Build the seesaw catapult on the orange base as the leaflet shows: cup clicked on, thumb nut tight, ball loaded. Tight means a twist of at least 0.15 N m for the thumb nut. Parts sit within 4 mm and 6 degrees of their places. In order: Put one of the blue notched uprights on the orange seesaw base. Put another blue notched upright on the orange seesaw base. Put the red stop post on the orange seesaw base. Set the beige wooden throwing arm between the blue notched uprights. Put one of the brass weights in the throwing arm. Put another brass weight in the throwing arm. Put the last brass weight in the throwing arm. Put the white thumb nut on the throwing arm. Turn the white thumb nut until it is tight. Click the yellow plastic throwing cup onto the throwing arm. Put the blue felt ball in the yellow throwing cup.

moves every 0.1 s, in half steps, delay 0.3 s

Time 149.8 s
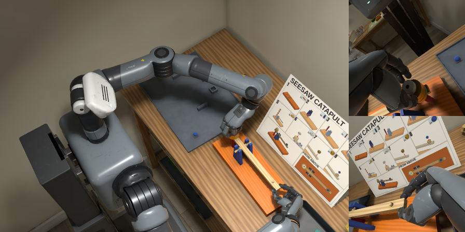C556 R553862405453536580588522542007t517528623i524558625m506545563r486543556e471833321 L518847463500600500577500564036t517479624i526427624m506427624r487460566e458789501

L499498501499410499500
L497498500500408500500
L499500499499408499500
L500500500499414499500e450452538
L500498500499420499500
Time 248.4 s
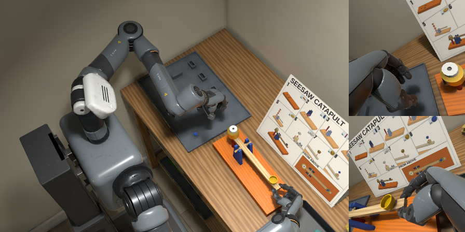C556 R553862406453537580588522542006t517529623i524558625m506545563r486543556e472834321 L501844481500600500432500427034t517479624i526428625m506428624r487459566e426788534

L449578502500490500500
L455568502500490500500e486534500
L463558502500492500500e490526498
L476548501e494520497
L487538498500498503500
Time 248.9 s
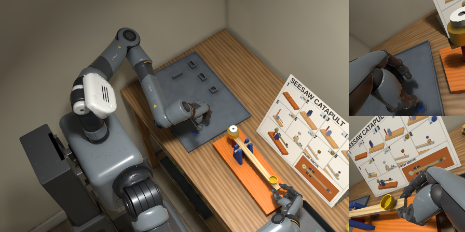C556 R553862406453537580588522542006t517529623i524558625m506545563r486543556e472834321 L487865483500600500441500419034t517479624i526428625m506428624r487459566e420799535

L494530500
L496528499500500500500
L497526497
L497524497
L499518499
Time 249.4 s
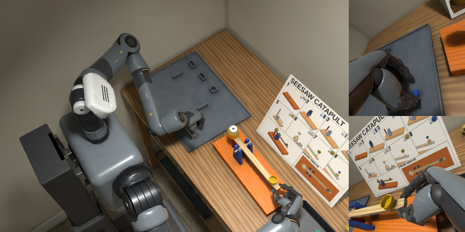C556 R553862406453537580588522542006t517529623i524558625m506545563r486543556e471834321 L481877483499600500445500417034t517479624i526428625m506428624r487459566e419804535

L500510500
hold
hold
hold
L500502500
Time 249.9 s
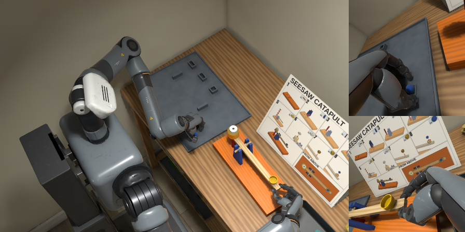C556 R553862406453537580588522542006t517529623i524558625m506545563r486543556e471834321 L480883482499600500445500417034t517479624i526428625m506428624r487459566e419807534

L500506500
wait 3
Lt500495500i499506500m500504501
hold
Lt500495500i499506500m500505500
Lt500496500i499506500m500506500
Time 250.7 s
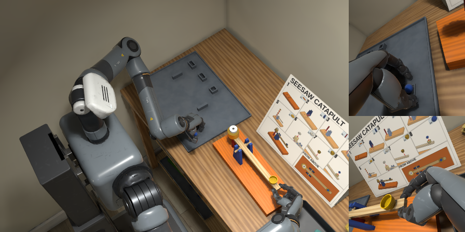C556 R553862406453537580588522542006t517529623i524558625m506545563r486543556e471834321 L480884482500600500445500417034t517479624i526428625m506428624r487459566e419808534

Lt500496500i499506500m500506500
Lt500496500i499507500m500505500
Lt500496500i499507500m500501500
Lt500495500i499507499
Lt500498500i500503499m500503499
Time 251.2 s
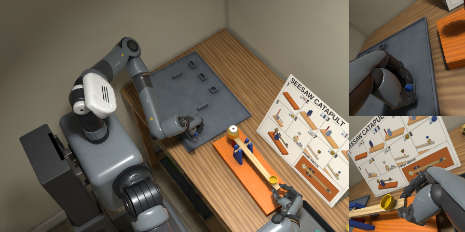C556 R553862406453537580588522542006t517529623i524558625m506545563r486543556e471834321 L480884483500600500445500417019t517472624i525438625m506436625r487459566e419808534

Lt501494498i500503498m500505498r500500499
Lr500500497
Lt501495498
Li500504499r500500497
Lr500500497
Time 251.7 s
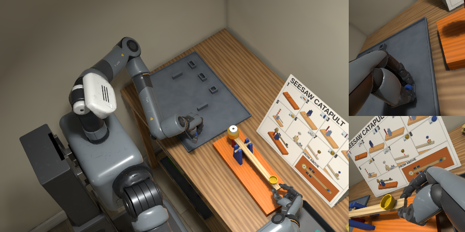C556 R553862406453537580588522542006t517529623i524558625m506545563r486543556e471834321 L480884483500600500445500417014t516469624i524442625m506437625r487459566e419808534

hold
Lm500503499r500499498
hold
Rt507526491 L500496500
L500492500
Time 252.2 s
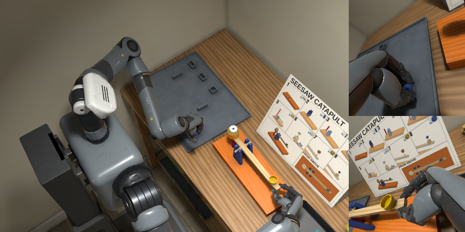C556 R553862406453537580588522542006t517529623i524558625m506545563r486543556e472834321 L480884483500600500445500417012t517469623i524442625m506438625r487459561e419808534

L501482501
L501470501
L501464501e501476507
L504460501t501495499r500500499
L513452502
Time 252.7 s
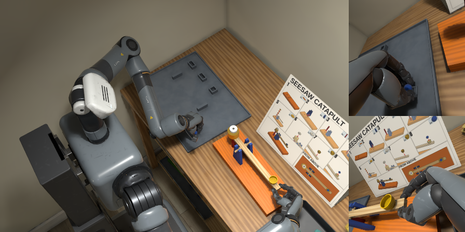C556 R553862406453537580588522542006t517529623i524558625m506545563r486543556e471834321 L481881483500600500445500417012t516469623i524442625m506439624r487458560e419807534

L523446500500504500500t501494499i500504499r500500498
L534438500500506500500i500505499
L545430501500506500500e518460499
R499500499 L551424501500506500500m500503499e520458497
L552422499500508500500t501493498r500499500e518460496
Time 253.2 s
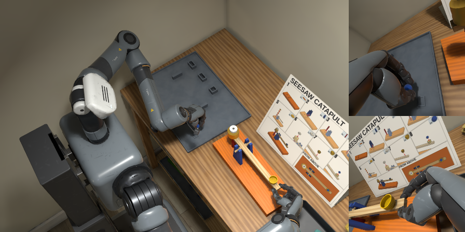C556 R553862406453537580588522542006t517529623i524558625m506545563r486543556e471834321 L484868483500600500443500418012t517469623i524442625m506439624r487458559e419801535

L550428496500510500500m500502499e523462492
L550432491500510500500r500499499
R499498499 L551442481500512500500
L553456468500516500500
L551470453500522500500i500505498
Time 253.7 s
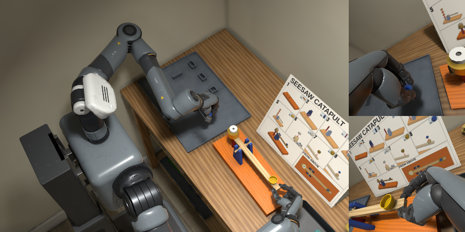C556 R553862405453537580588522542006t517529623i524558625m506545563r486543556e471834321 L498848483499600500437500422011t517469623i524443625m506439624r487458558e425790534

L552482438500526497500e547490471
R500500500 L550492431500526497500t502492498e549490464
L550496426500528500500r500500499
L552498424500530500500
L552496424499530499500
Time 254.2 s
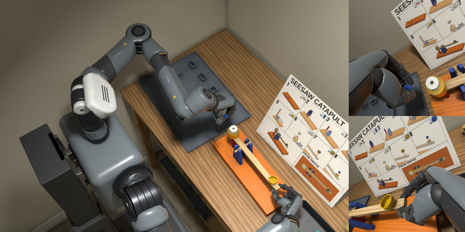C556 R553861405453537580588522542006t517529623i524558625m506545563r486543556e471834321 L513838470500600500423500436011t516469623i524443625m506439624r486457557e436786528

L549500424499528499500
L546502424499526499500e542500451
L546504424499524499500e540500447
L546506421500522497500e540502441
L546510421500520497500e538506435
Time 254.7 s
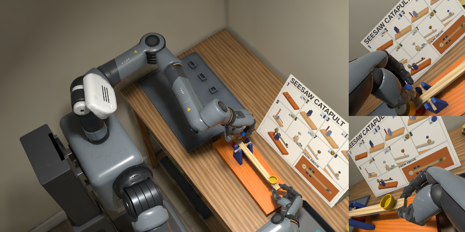C556 R553862405453537580588522542006t517529623i524558625m506545563r486543556e471834320 L527838449499600500409499459011t517468623i524442625m506439624r486457556e449786515

L546512421499518499500e533508431
L543514421499516499500e532508427
L543514421499516499500e526506424
L540514430499514499500
L533514442500512497500
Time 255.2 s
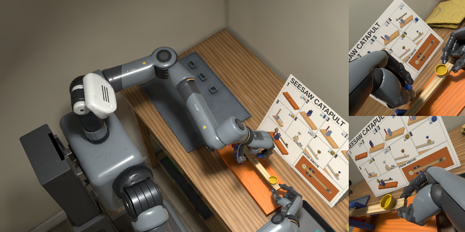C556 R553862405453537580588522542006t517529623i524558625m506545563r486543556e471834321 L540840427499600501403499478011t517468623i524442625m506439624r486457556e460786497

L522518462500508497500
L510520482
L504522496
L501522501499500499500
L499518501
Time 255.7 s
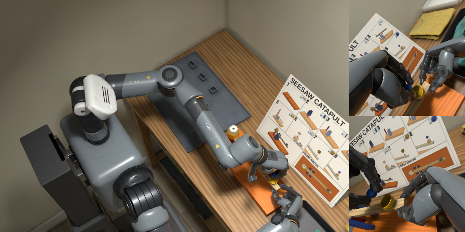C556 R553862405453537580588522542006t517529623i524558625m506545563r486543556e471835320 L549844412499600501401499488011t517468623i524442625m506439624r486457556e464789479

L497512500
L499506499
L500502500
Lt500493498i500506498m500502500
hold
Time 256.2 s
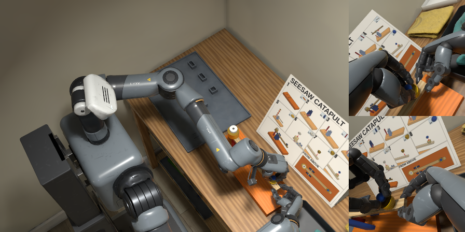C556 R553862405453537580588522542006t517529623i524558625m506545563r486543556e471835320 L549849411500600500401500488011t517468623i524442625m506439624r486457556e464792478

hold
L499500499
L496502499
L496504499
L497504500
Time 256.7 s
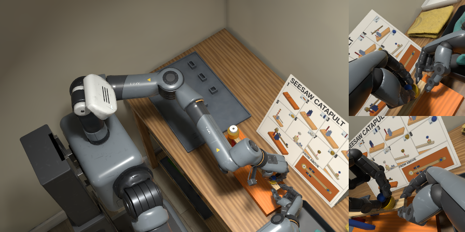C556 R553862405453537580588522542006t517529623i524558625m506545563r486543556e471835320 L549849411500600500401500488011t516468623i524443625m506439625r486457556e464792478

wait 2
L500500500
hold
Lt502494499i500504499
Lt501498500i500501500m500501500
Lt500501500i500499500m500499500
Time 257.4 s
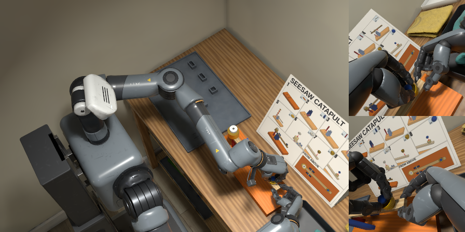C556 R553862405453537580588522542006t517529623i524558625m506545563r486543556e471835320 L549850411500600500401500488011t516468623i524443625m506439625r486457556e464792478

Li500499500m500498500
Lt500502500i500498500m500497500
Lt500502500i500497500m500497500
Lt500505500i501493500m500495500r500501502
Lt500503500i501492500m500497500r500501505
